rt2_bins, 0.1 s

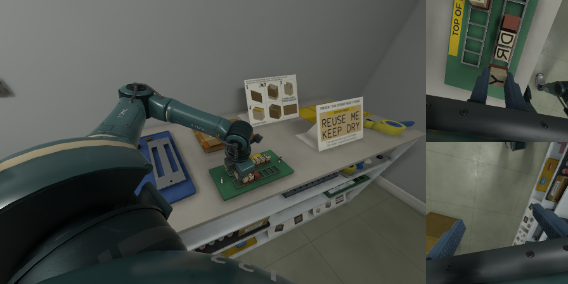R 306 -329 1148, 0 0 -100, 0 100 0, 110. L 407 234 951, 22 5 -97, -37 -92 -13, 24. Base. Head 44 38. Camera 91 60 1370, 57 55 -61, 70 -72 0

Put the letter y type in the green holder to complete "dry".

0 128 128 128 128 128 128 0 129 128 123 128 128 128 230 128 128 128 128 128
